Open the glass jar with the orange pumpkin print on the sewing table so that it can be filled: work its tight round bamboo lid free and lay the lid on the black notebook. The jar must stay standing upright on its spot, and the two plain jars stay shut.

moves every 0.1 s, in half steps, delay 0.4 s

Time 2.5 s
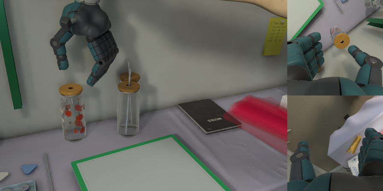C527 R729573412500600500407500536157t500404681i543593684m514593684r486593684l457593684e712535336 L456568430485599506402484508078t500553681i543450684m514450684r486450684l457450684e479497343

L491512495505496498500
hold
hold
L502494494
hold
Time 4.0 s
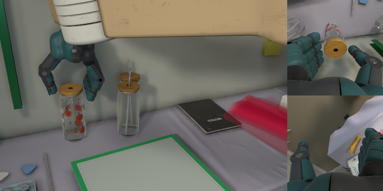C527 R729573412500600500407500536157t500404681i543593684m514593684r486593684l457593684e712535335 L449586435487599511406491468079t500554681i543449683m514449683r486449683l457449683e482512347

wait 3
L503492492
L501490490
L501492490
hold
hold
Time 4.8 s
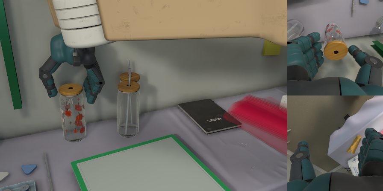C527 R729573412500600500407500536157t500404681i543593684m514593684r486593684l457593684e712535336 L449586434487599511406491468079t500554681i543449683m514449683r486449683l457449683e482512347

L501498496t500499500i500501500m500501500r500501500l500501500
L499500496t500494500i500507500m500507500r500507500l500507500
L499500496t500488500i500512500m500512500r500512500l500512500
Lt500488500i500512500m500512500r500512500l500512500
Lt500488500i500512500m500512500r500512500l500512500
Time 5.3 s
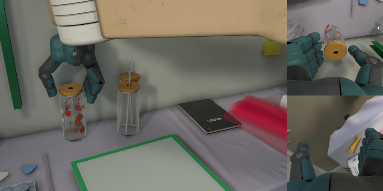C527 R729573412500600500407500536157t500404681i543593684m514593684r486593684l457593684e712535336 L449586434487599511406491468079t500554681i543449683m514449683r486449683l457449683e482512346

L502494494t500499500i500499500m500499500r500499500l500499500
L502494494499500502500t500493498i500500499m500500499r500500499l500500499
Lt500486497i500503499m500502499r500503499l500503499
Lt500482495i500507498m500507498r500507498l500507498
hold
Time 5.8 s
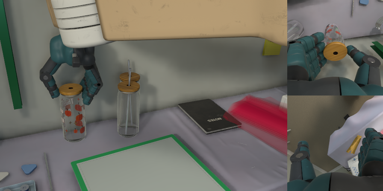C527 R729573412500600500407500536157t500404681i543593684m514593684r486593684l457593684e712535336 L449587434487599511406491468058t500545681i543461684m514461684r486461684l457461684e482512346

Lt500482496i500510499m500511499r500511499l500510499
Lt500487497i500508499m500509499r500508499l500507499
Lt500496500i500502500m500503500r500503500l500502500
Lt500501500i500499500m500499500r500499500l500499500
Lt500501500i500498500m500498500r500498500l500498500
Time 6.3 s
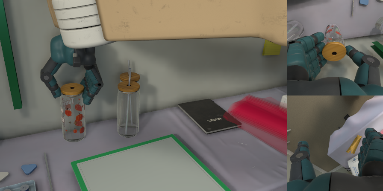C527 R729573412500600500407500536157t500404681i543593684m514593684r486593684l457593684e712535335 L449587434487599510406490468056t500541679i543460683m514460683r486460683l457460683e482513347

Lt500501500i500498500m500497500r500498500l500498500
Lt500502500i500497500m500497500r500497500l500497500
Lt500506500i500494500m500494500r500494500l500494500
Lt500512500i500492500m500490500r500492500l500492500
Lt500510500m500493500
Lt500506500m500496500
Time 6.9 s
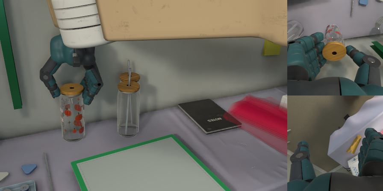C527 R729573412500600500407500536157t500404681i543593684m514593684r486593684l457593684e712535335 L449587434486599510406490468060t500544680i543458683m514458683r486458683l457458683e482513347

hold
hold
L502494494501500498500
L502490494502500494500
L499486496503502491500
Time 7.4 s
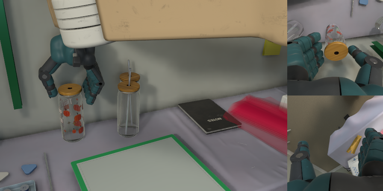C527 R729573412500600500407500536157t500404681i543593684m514593684r486593684l457593684e712535336 L449587434486599510406490468078t500553680i543450683m514450683r486450683l457450683e482513347

L499484496505502487500
L502484494505502487500t500497500i500503500m500503500r500503500l500503500
L502486494504500489500t500491500i500508500m500508500r500508500l500508500
L502488494503500492500t500488500i500512500m500512500r500512500l500512500
Lt500498500i500501500m500501500r500501500l500501500
L502492494t500495500i500499500m500499500r500499500l500499500
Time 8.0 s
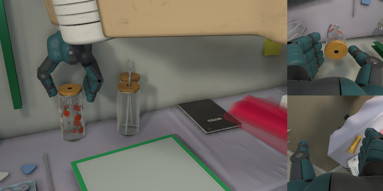C527 R729573412500600500407500536157t500404681i543593684m514593684r486593684l457593684e712535336 L449585434495599513405499469078t500553680i543450683m514450683r486450683l457450683e482511347

L502494494502500501500t500489498i500501499m500501499r500501499l500501499
L502494494t500483497i500505499m500505499r500505499l500505499
L502490494
L502484494t500482497i500510499m500511499r500511499l500510499
L502478494
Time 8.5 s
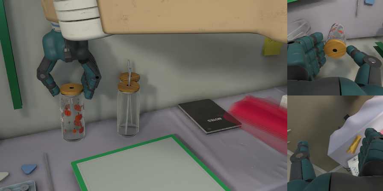C527 R729573412500600500407500536157t500404681i543593684m514593684r486593684l457593684e712535336 L449584434499599514405504469065t500546680i543456683m514456683r486456683l457456683e482510347

L502476494i500510499l500510499
L502480494t500482496
Lm500509499r500508499
hold
hold
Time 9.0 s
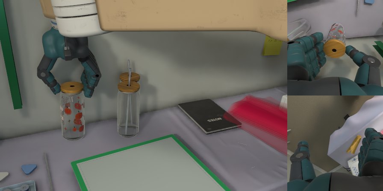C527 R729573412500600500407500536157t500404681i543593684m514593684r486593684l457593684e712535335 L449582434499599515405504469060t500543680i543458683m514458683r486458683l457458683e481508347

L501502492t500483497i500508499m500508499l500508499
L501510492
L501510492
L502506494t500487498i500506499m500506499r500506499l500506499
Lt500496500i500502500m500502500r500502500l500502500
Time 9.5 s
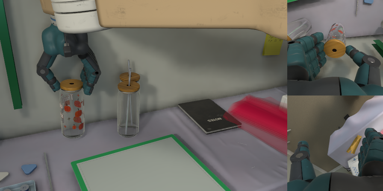C527 R729573412500600500407500536157t500404681i543593684m514593684r486593684l457593684e712535335 L449581434499599514405504470060t500544680i543458683m514458683r486458683l457458683e481508347

Lt500501500i500499500m500499500r500499500l500499500
Lt500501500m500498500
Lt500501500i500498500m500498500r500498500l500498500
L502496494t500502500i500497500m500497500r500497500l500497500
Lt500506500i500494500m500494500r500494500l500494500
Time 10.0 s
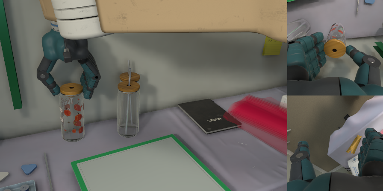C527 R729573412500600500407500536157t500404681i543593684m514593684r486593684l457593684e712535335 L449584434499599515405504470063t500546680i543457684m514457684r486457684l457457684e482510347

Lt500512500i500491500m500490500r500491500l500491500
Lt500513500i500493500m500493500r500493500l500493500
Lt500512500
Lt500505500
Lt500499500
hold
L498494493
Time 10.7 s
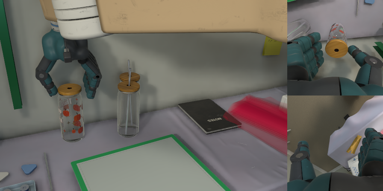C527 R729573412500600500407500536157t500404681i543593684m514593684r486593684l457593684e712535336 L449584434499599515405504470080t500554680i543448684m514448684r486448684l457448684e482510347

L496496492499500502500
L498500493497498508500
L504504495497498516500
L505504498495498520500
L506504496496498518500
L506504496494498517500
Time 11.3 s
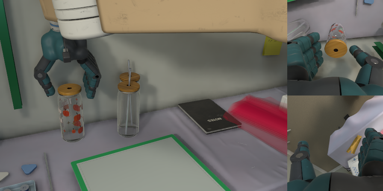C527 R729573412500600500407500536157t500404681i543593684m514593684r486593684l457593684e712535336 L448584434499599514405503470084t500557680i543447684m514447684r486447684l457447684e482510347

L504506495494498517500
L505502498498498512500
hold
hold
L500494494t500497500i500503500m500503500r500503500l500503500
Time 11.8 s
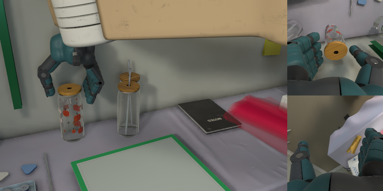C527 R729573412500600500407500536157t500404681i543593684m514593684r486593684l457593684e712535336 L449587434482598508406485468084t500557680i543447684m514447684r486447684l457447684e483514347

Lt500495500i500505500m500505500r500505500l500505500
Lt500495500i500504500m500504500r500504500l500504500
Lt500495500i500502500m500502500r500502500l500502500
Lt500498500i500501500m500501500r500501500l500501500
Lt500497500i500502500m500502500r500502500l500502500
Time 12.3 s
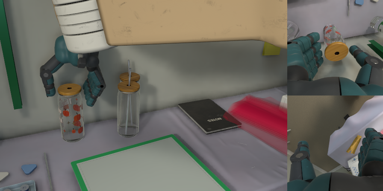C527 R729573412500600500407500536157t500404681i543593684m514593684r486593684l457593684e712535335 L449587434478597508407482467082t500556680i543448684m514448684r486448684l457448684e483514347

Li500503500m500503500r500503500l500503500
Lt500492500i500508500m500508500r500508500l500508500
Lt500488500i500512500m500512500r500512500l500512500
Lt500501500i500512500m500512500r500512500l500512500
Lt500499500i500500499m500500499r500500499l500500499
Lt500491498i500500499m500499499r500500499l500500499
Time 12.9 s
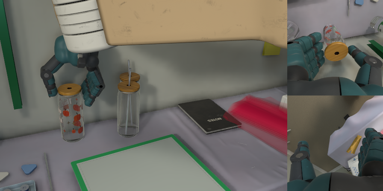C527 R729573412500600500407500536157t500404681i543593684m514593684r486593684l457593684e712535336 L449587434478597508407482467070t500550680i543454684m514454684r486454684l457454684e483514347

L501494496500500500500t500481497i500503499m500501499r500503499l500503499
Lt500478495i500507499m500506499r500507499l500507499
Lt500481496m500508499
Lt500481496i500510498m500511498r500510498l500510498
hold
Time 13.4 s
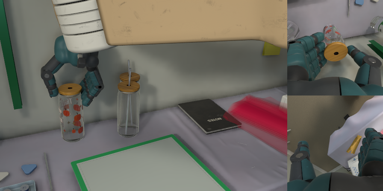C527 R729573412500600500407500536157t500404681i543593684m514593684r486593684l457593684e712535335 L449587434478597508407482467060t500545680i543459683m514459683r486459683l457459683e483514347

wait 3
L498494493
L494496492
L493496491
L494494492
L496494494
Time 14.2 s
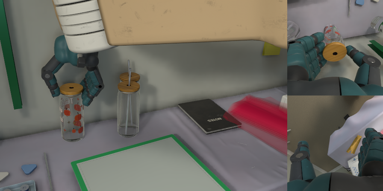C527 R729573412500600500407500536157t500404681i543593684m514593684r486593684l457593684e712535336 L449587434479597508407483467058t500543679i543460683m514459683r486460683l457460683e483515348

Lt500486498i500507499m500508499r500508499l500507499
Lt500495500i500502500m500503500r500503500l500502500
Lt500501500i500499500m500499500r500499500l500499500
Lt500501500i500499500m500499500r500499500l500499500
Lt500501500i500498500m500498500r500498500l500498500
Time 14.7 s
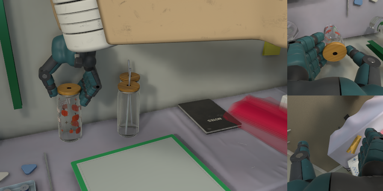C527 R729573412500600500407500536157t500404681i543593684m514593684r486593684l457593684e712535335 L447587433479597508407482467058t500543679i543460683m514460683r486460683l457460683e483514347

Lt500502500i500498500m500498500r500498500l500498500
Lt500505500i500494500m500494500r500494500l500494500
Lt500510500i500492500m500490500r500492500l500492500
Li500493500m500492500r500493500l500493500
Lt500506500m500496500
hold
Lt500501500
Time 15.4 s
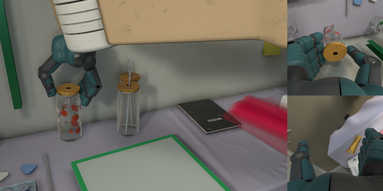C527 R729573412500600500407500536157t500404681i543593684m514593684r486593684l457593684e712535336 L447587433478597507407482467071t500549680i543453683m514453683r486453683l457453683e483514347

L502494494501500498500
L500490494503500491500
L498484493506502483500
L498482493507504479500
L498480493507504479500
L500484494506502483500
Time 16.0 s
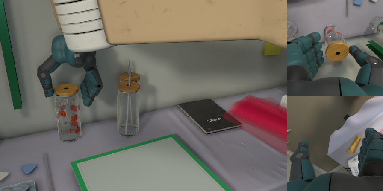C527 R729573412500600500407500536157t500404681i543593684m514593684r486593684l457593684e712535336 L447587433481598508407485467080t500555680i543449683m514449683r486449683l457449683e483513347

L499486496506502489500
L501490496504500495500
L502492494501500498500
hold
Lt500497500i500503500m500503500r500503500l500503500
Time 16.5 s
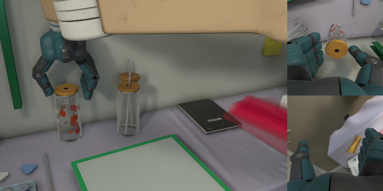C527 R729573412500600500407500536157t500404681i543593684m514593684r486593684l457593684e712535336 L447584433498599514405503470080t500555680i543449683m514449683r486449683l457449683e482510347

Lt500491500i500508500m500508500r500508500l500508500
Lt500488500i500512500m500512500r500512500l500512500
Lt500497500i500505500m500505500r500505500l500505500
Lt500498500i500498500m500498500r500498500l500498500
Lt500492499i500499500m500499500r500499500l500499500
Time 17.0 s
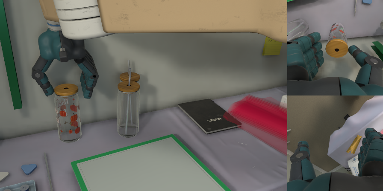C527 R729573412500600500407500536157t500404681i543593684m514593684r486593684l457593684e712535336 L447583433499599514405504470075t500553680i543452683m514452683r486452683l457452683e482510348

Lt500484497i500503499m500503499r500503499l500503499
Lt500484497i500505499m500505499r500505499l500505499
Lt500481497i500511499m500511499r500511499l500511499
Lm500512499
Lr500511499
